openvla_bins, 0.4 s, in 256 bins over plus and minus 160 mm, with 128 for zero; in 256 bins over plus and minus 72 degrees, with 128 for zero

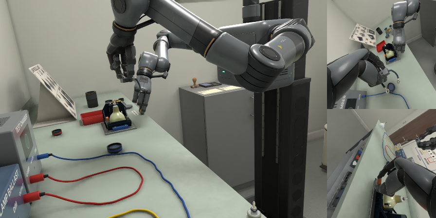R -89 3 994, -23 96 14, 7 16 -98, 8, tips 17 28 123, 25 61 125, 6 45 63, -14 43 56. L -110 -99 760, 11 96 26, 57 16 -81, 15, tips 16 -31 123, 25 -61 125, 6 -62 124, -14 -43 56. Base. Camera 322, -10 -96 -26

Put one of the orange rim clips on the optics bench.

147 153 129 128 128 128 0 128 129 128 128 128 128 128 128 128 128 128 128 128 128 128 128 128 128 1 128 128 128 128 128 128 128 128 128 128 128 128 128 128 128
